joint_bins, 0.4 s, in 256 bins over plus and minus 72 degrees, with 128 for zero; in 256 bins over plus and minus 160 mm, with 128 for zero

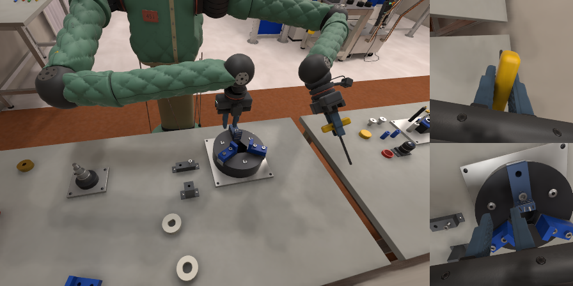R joints 78 5 -82 98 -101 99 -95, 634 252 159, 0 0 -100, -12 99 0, 26. L joints 63 81 -66 120 -146 69 131, 757 569 231, 73 34 -60, 69 -28 67, 17. Torso joints 681. Camera 1131 113 648, -64 12 -76, 11 99 6

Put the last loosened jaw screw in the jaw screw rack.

127 123 126 125 127 127 131 59 128 128 128 128 128 128 128 0 128
